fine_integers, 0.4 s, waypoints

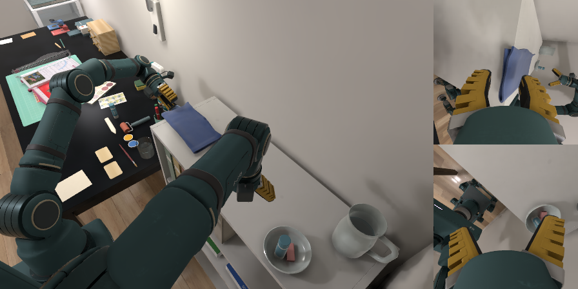R 485 -122 146, 0 0 -100, 80 -60 0, 87. L 599 431 17, 18 -86 -48, -2 -50 87, 48. Camera 250 -358 689, 39 55 -74, 80 -60 -2
48483,-12215,14640,-28098,-14035,36,8715,59882,43120,1653,20812,921,1996,4783

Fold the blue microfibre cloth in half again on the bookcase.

48457,-12227,14649,-28098,-14037,34,8666,59571,39780,866,20870,1439,2345,4595
